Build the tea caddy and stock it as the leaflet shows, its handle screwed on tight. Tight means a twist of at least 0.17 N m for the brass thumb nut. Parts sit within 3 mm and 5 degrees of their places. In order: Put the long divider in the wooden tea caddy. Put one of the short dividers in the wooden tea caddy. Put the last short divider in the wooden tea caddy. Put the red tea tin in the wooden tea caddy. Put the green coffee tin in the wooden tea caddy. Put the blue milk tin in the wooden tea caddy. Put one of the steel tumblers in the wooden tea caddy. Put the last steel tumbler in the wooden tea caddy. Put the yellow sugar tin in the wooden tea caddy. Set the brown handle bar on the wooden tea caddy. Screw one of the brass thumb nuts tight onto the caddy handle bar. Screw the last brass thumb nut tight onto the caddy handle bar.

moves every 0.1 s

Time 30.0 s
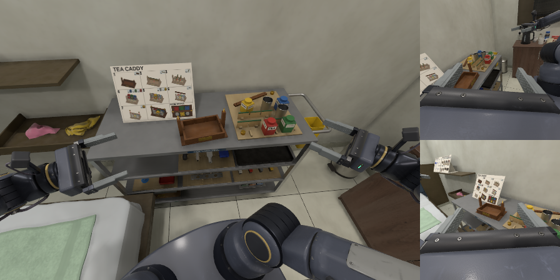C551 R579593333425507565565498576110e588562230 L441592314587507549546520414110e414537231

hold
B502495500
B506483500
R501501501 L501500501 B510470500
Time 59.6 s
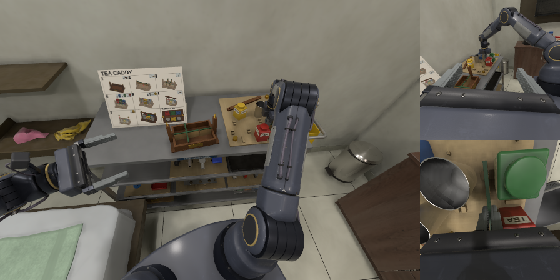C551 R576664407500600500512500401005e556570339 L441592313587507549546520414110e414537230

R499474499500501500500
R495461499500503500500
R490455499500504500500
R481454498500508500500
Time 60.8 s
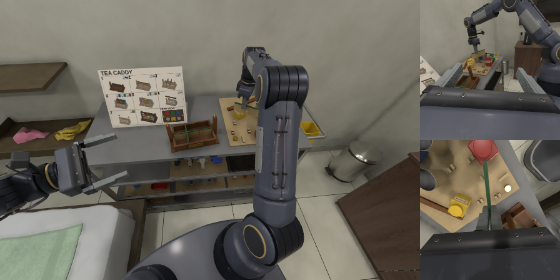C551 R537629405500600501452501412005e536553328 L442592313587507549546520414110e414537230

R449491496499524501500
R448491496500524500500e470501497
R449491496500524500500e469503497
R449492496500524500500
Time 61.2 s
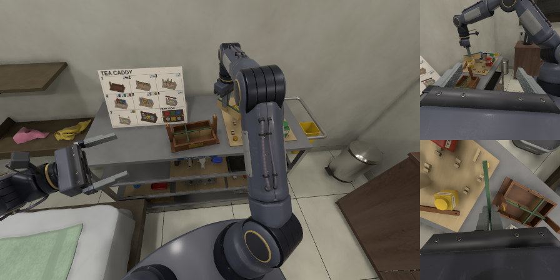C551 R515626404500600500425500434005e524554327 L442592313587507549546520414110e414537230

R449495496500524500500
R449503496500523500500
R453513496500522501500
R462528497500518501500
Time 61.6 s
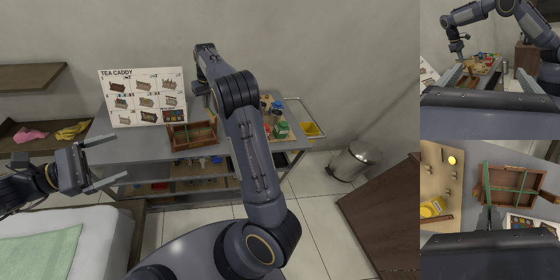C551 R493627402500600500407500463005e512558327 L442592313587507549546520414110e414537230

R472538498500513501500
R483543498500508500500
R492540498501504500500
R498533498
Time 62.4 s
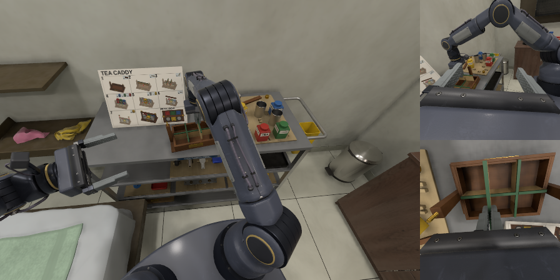C551 R485651402500600501403500476005e505565331 L442592313587507549546520414110e414537230

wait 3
R501499500
hold
hold
R501500499
hold
hold
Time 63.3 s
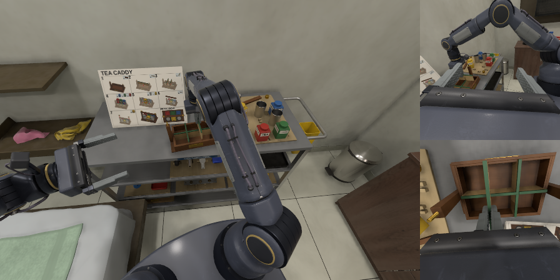C551 R485651402500600501403500476005e505565331 L442592313587507549546520414110e414537230

R502500499501501500500
R502502499502501501500
R502503499503500501500
R501502499503500501500
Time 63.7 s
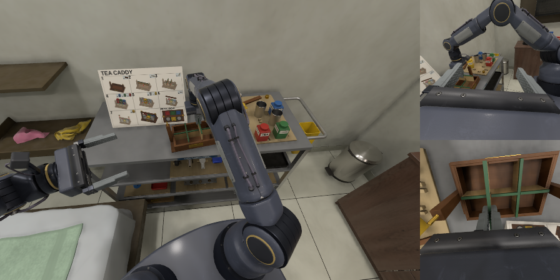C551 R485652402499600503403500477005e505564330 L442592313587507549546520414110e414537230

R500503499
R500504499
R501505498
R501504499e496503500
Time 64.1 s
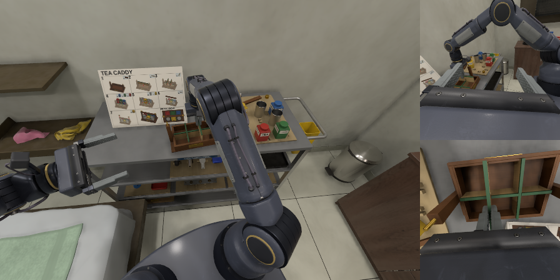C551 R485654402499600504403500477005e505564330 L442592313587507549546520414110e414537230

R501502498
R501502498
R501503498499500500500
R501504499497500499500
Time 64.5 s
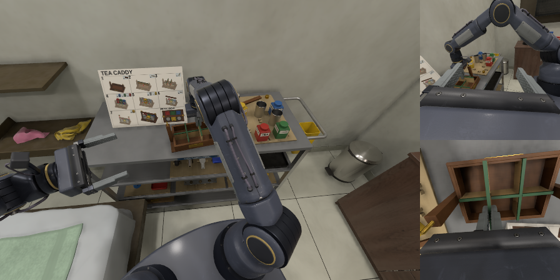C551 R485655402499600504403500477005e504565330 L442592313587507549546520414110e414537230

R500505499496500499500
R501505500497500499500
R501505500
R501505500
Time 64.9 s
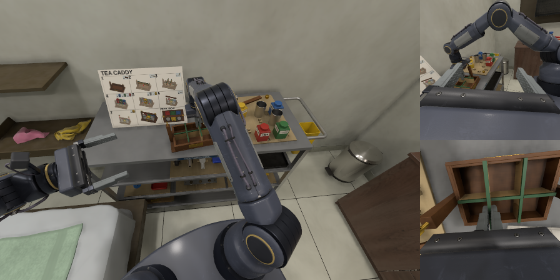C551 R485658402500600500403500477005e504568332 L442592313587507549546520414110e414537230

R501505500
R501505499
R501504499
R501504499
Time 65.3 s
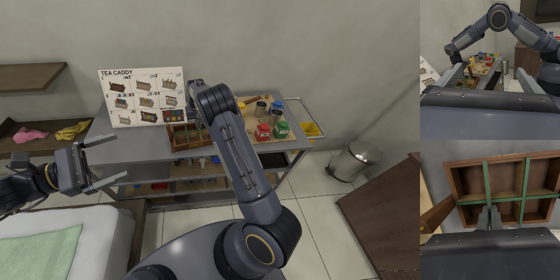C551 R485660402500600500403500477005e504569333 L442592313587507549546520414110e414537230

R501505499
R501505499
R501505500
R501504500
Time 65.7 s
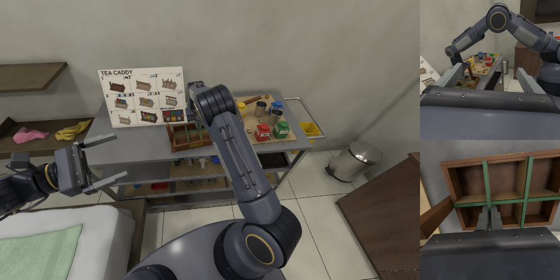C551 R485662402500600500403500477005e503570333 L442592313587507549546520414110e414537230

R501504499
R501505499
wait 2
R501501499500500500518
hold
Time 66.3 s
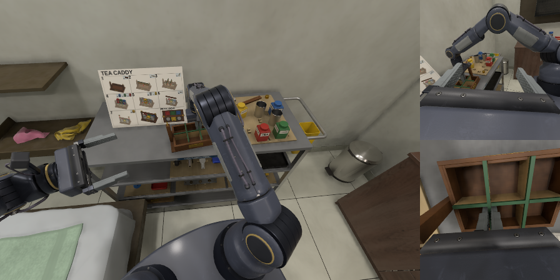C551 R485664402500600500403500477005e503571334 L442592313587507549546520414110e414537230

hold
hold
hold
hold
hold
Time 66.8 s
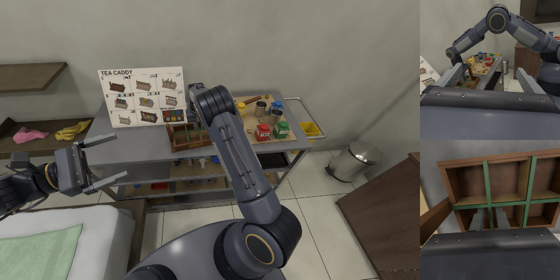C551 R485664402500600500403500477023e503571334 L442592313587507549546520414110e414537230

hold
R500485500
R501470500
R501456499
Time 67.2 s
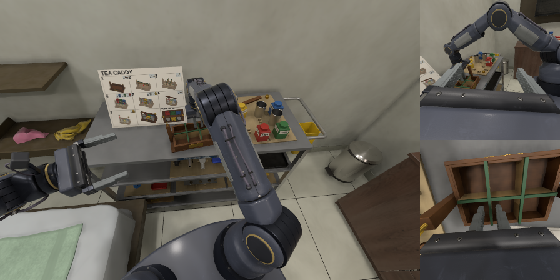C551 R486656402500600500403500477023e504568332 L442592313587507549546520414110e414537230

R503451498499502500500
R508448497497507500500
R515450495495514499500
R524461492492522499500
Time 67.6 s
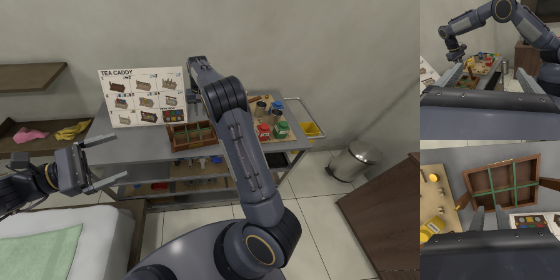C551 R490635401500600495400500491023e508562329 L442592313587507548546520414110e414537230

R531472490490529500539
R534484490489532501500e514499505
R533493489489532502500e514500506
R532500490489532504500
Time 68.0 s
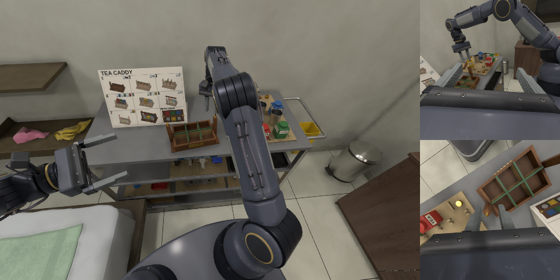C551 R503629397492598481407500537041e514560330 L442592313587507549546520414110e414537230

R532503490490534505500
R532504491491534506500
R531505491492532507500
R532505492493533508500
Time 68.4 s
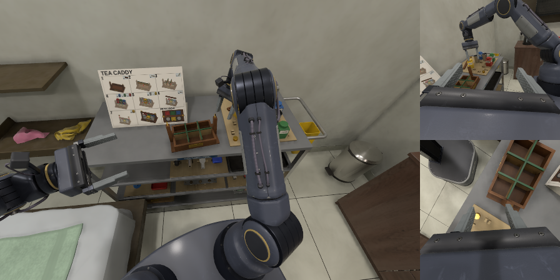C551 R517631393472593477436500577062e524558331 L442592313587507548546520414110e414537230

R531505492493533509500
R530505494495532510500
R531505495496532510500e521492494
R532505495497533510500e521491491
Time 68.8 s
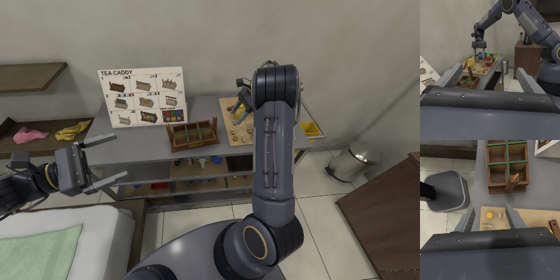C551 R530634391450586490480500598062e534554329 L441592313587507548546520414110e414537230

R531505495499532510500e522491489
R532505496501533511500e522490487
R533504497502533511500
R534504497502532510500
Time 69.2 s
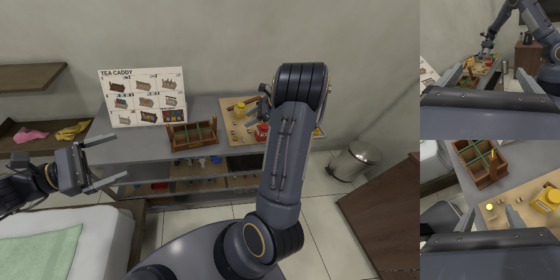C551 R543636390439577518529500596062e544550323 L441592313587507548546520414110e414537230

R534505497504532510500
R535505497505533509500
R536504497506532508500
R536504498507531507500
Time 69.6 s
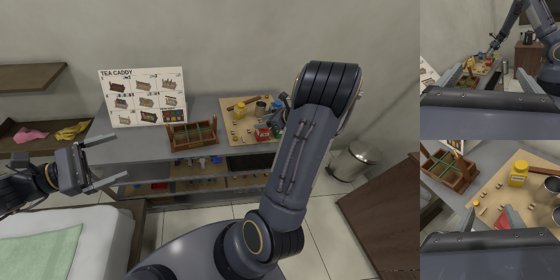C551 R559638389446566552570500572062e552546317 L441592313587507548546520414110e414537230

R536504498508531507500e511496490
R529503497507525505500
R522502497505519503500
R511500498503510501500
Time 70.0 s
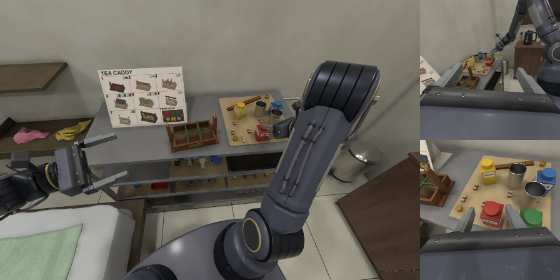C551 R570640388463557573590501544062e556545313 L441592313587507548546520414110e414537230

R504500499
hold
hold
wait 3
R499499498
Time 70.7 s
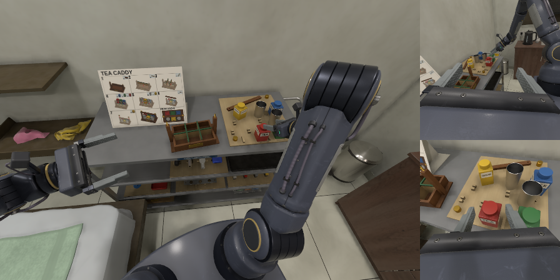C551 R570640388464557574590500544062e556545313 L441592313587507549546520414110e414537230

hold
hold
hold
R497506505
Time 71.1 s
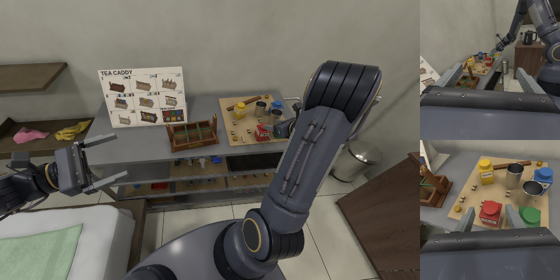C551 R570640388464557574590500544062e556545313 L441592313587507549546520414110e414537230

R494513511
R492518514501500500500
R492518513
R494516510
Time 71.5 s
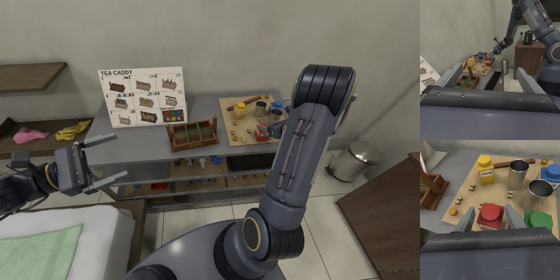C551 R566648394464556574590500544062e555550321 L441592313587507549546520414110e414537230

R496511507
R498505503
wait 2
R500499499500500500465
hold
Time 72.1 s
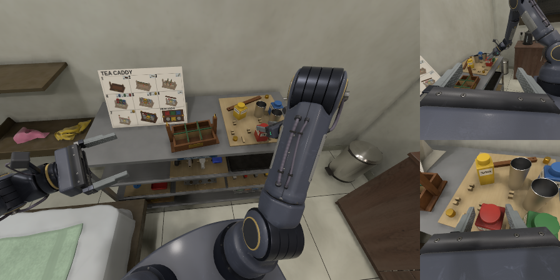C551 R566650396464556574590500544062e554552324 L441592313587507549546520414110e414537230

hold
hold
hold
hold
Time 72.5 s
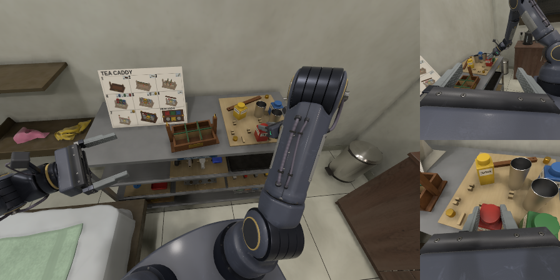C551 R566650396464556574590500544041e554552324 L441592313587507549546520414110e414537230

hold
hold
R500486499
R500471499
R499456499
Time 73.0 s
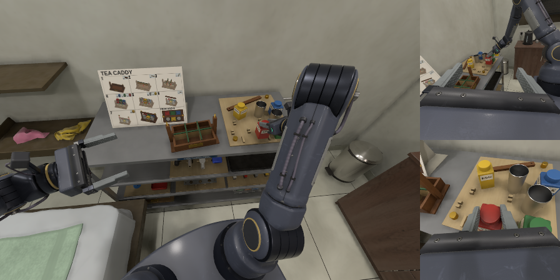C551 R566645396464556574590500544041e554549319 L441592313587507549546520414110e414537230

R499449499e499475461
R495445499e500476456
R488446500
R476452500
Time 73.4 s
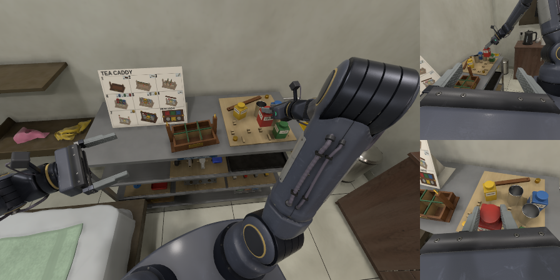C551 R562620396464557574590500544041e555539301 L441592313587507548546520414110e414537230

R465459501500499500500
R454471502
R448483502501498501500
R444492502
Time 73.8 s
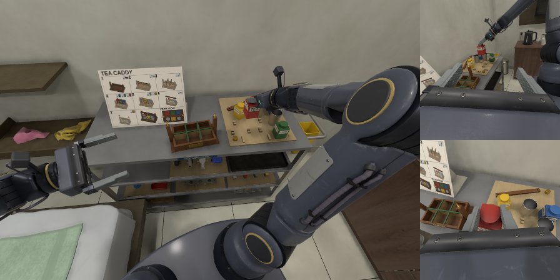C551 R542610398462556574589500546041e558536288 L441592313587507548546520414110e414537230

R444497502500498501500
R445500501500498500500
R444500501500498500500
R444499501
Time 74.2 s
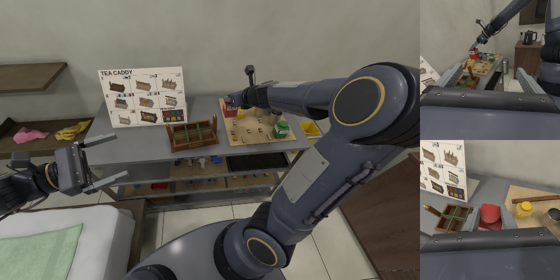C551 R518610399461556573588500548041e554535291 L441592313587507549546520414110e414537230

R444499501500498500500
R445499501
R445499502501498500500
R444499502
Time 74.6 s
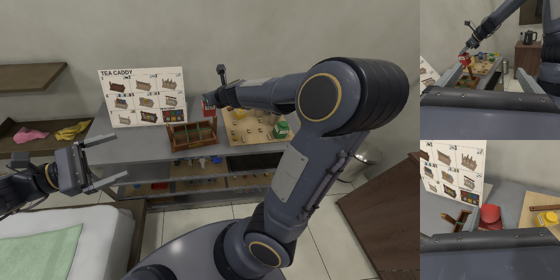C551 R494611400459556572587500550041e544535296 L441592313587507549546520414110e414537230

R444501501500498501500
R445503501
R448508502500498500500
R454516501
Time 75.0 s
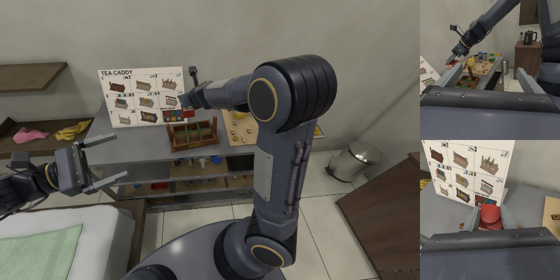C551 R471614401457556571585500552041e528537301 L442592313587507549546520414110e414537230

R465522501e499514531
R475529501e509518539
R481535501
R487536500501499501500
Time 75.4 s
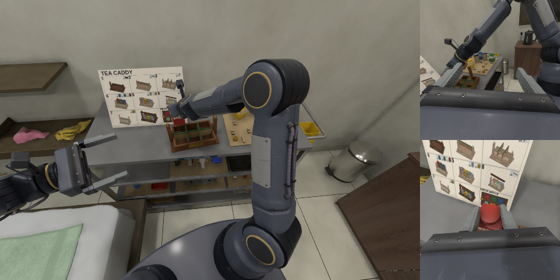C551 R460628402457556571585500552041e528544316 L442592313587507549546520414110e414537230

R493532499
R498523499
R500510499
hold
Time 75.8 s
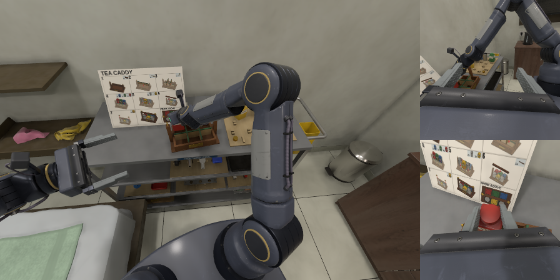C551 R458636402456556571585500553040e531551325 L442592313587507549546520414110e414537230

hold
hold
R501499499
hold
R502500499
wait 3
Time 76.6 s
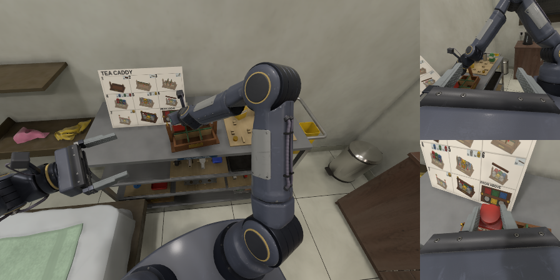C551 R459636402456556571585500553040e531551325 L442592313587507549546520414110e414537230

R501501499499499500500
R501504499
R501508499
R500511499
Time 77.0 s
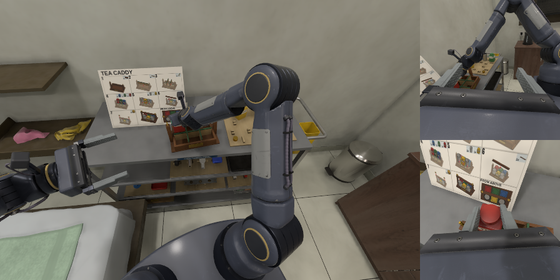C551 R459639402456557570585500553040e532552327 L442592313587507549546520414110e414537230

R500515499
R501518499
R501518499
R501517499
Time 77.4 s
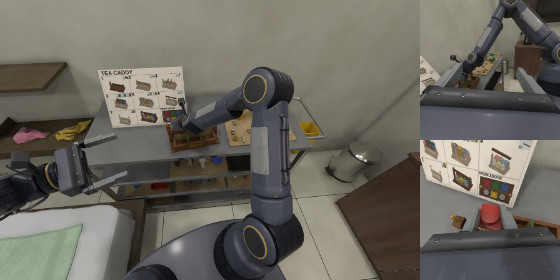C551 R459647402456556570585500553040e532557332 L442592313587507549546520414110e414537230

R501513499
R501509498
R500504499
hold
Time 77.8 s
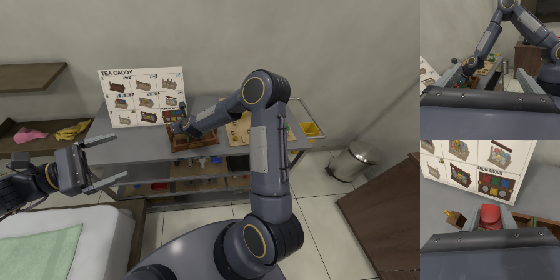C551 R459650402456556570585500553040e533561335 L442592313587507549546520414110e414537230

hold
hold
R501499499500500500514
R501499499500500500508
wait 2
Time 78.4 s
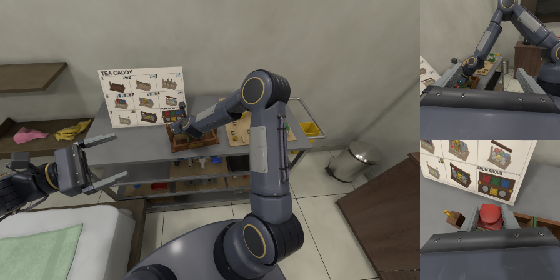C551 R459650402456556570585500553049e533561335 L442592313587507549546520414110e414537230

hold
hold
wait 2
R505489491
R512478484
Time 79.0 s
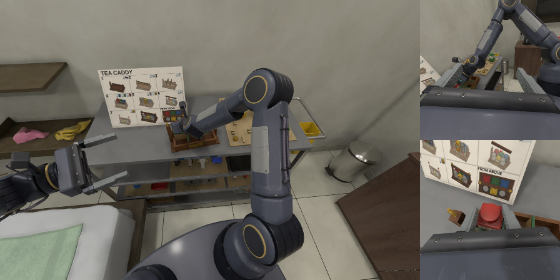C551 R460647400456556570585500553048e533559333 L442592313587507549546520414110e414537230

R522469479500501500500
R532468478500503500500
R542473481500504500500
R549481486500505499513
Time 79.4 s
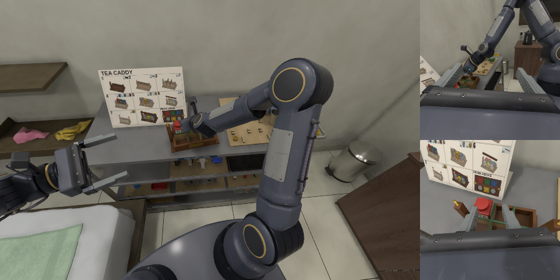C551 R475635391459556572587500550048e543548321 L442592313587507548546520414110e414537230

R554489492500506499500
R555496496500506500500
R556500499500507500500
R557502501500507500500
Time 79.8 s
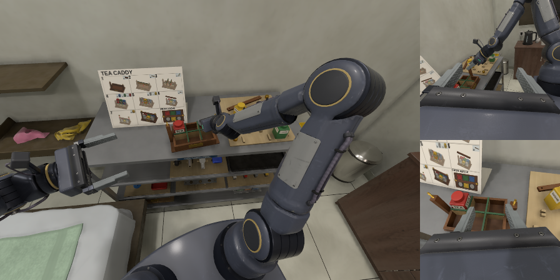C551 R498634390466556575591500541061e556544311 L441592313587507548546520414110e414537230

R555503501500507500500
R557503501500508500500
R555502501500507500500
R556503500500507500500
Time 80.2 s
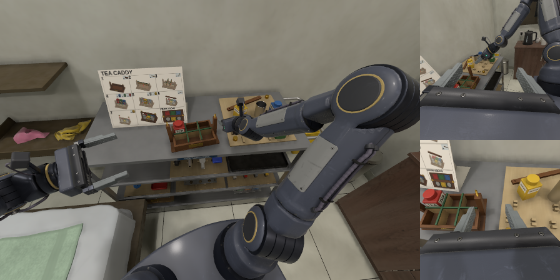C551 R519635391473556578595500532061e565543304 L441592313587507548546520414110e414537230

R555503500501507500500
R557502501501508500500
R556502501500507500500
R557503500500507500500e520506486
